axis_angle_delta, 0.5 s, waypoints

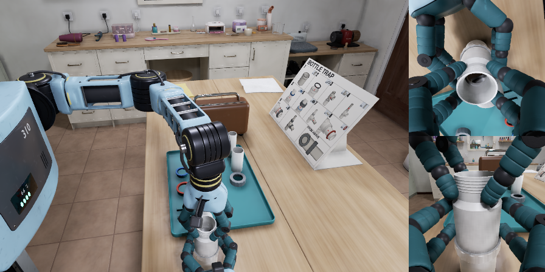R 451 -67 91, -3 100 0, 100 3 0, 50, tips 19 -32 131, 19 34 132, -19 34 132, -19 -33 131. L 451 -62 134, 0 0 -100, -94 35 0, 21, tips 20 18 130, 19 -19 130, -19 -20 130, -19 20 130. Base. Camera 398 -419 608, 12 83 -55, 99 -15 -1

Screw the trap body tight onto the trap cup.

right position: 0.0 0.0 0.0; gripper: 3.2; thumb: 0.0 2.4 -0.8; index: 0.0 -3.8 -1.4; middle: 0.0 -3.8 -1.4; ring: 0.0 3.7 -1.4
left position: -0.1 0.0 0.0; rotation: -0.05 0.09 1.00 0.6; gripper: 2.6; thumb: 0.0 0.3 0.0; index: 0.0 -0.4 0.0; middle: 0.0 -0.4 0.0; ring: 0.0 0.3 0.0
base: 0.0 0.0 0.0
